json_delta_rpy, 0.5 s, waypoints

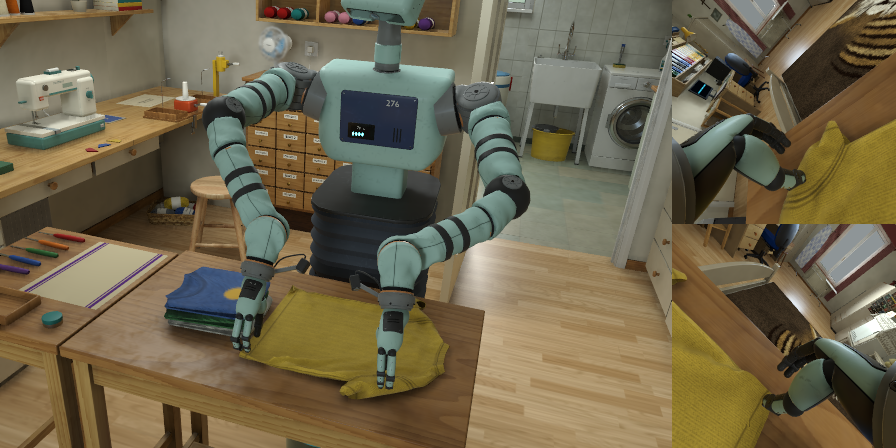R 616 -112 50, -1 0 -100, 100 -7 -1, 36, tips 13 15 104, 18 64 105, 3 64 105. L 637 147 51, 0 0 -100, -98 -19 0, 35, tips 13 -16 105, 18 -64 106, 4 -63 106. Base. Camera 1459 247 689, -89 -22 -40, -26 96 5

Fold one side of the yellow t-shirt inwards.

{"right": {"position": {"x": -0.6, "y": -2.7, "z": -34.3}, "rotation": {"roll": 0.2, "pitch": -0.5, "yaw": 0.1}, "thumb": {"thumb_x": 0.1, "thumb_y": -0.2, "thumb_z": 0.0}, "index": {"index_x": 0.0, "index_y": 0.1, "index_z": 0.0}}, "left": {"position": {"x": 0.1, "y": -6.5, "z": -33.6}, "rotation": {"roll": -0.4, "pitch": -0.4, "yaw": 0.2}, "thumb": {"thumb_x": 0.1, "thumb_y": 0.3, "thumb_z": 0.0}, "index": {"index_x": 0.0, "index_y": -0.2, "index_z": 0.0}}}
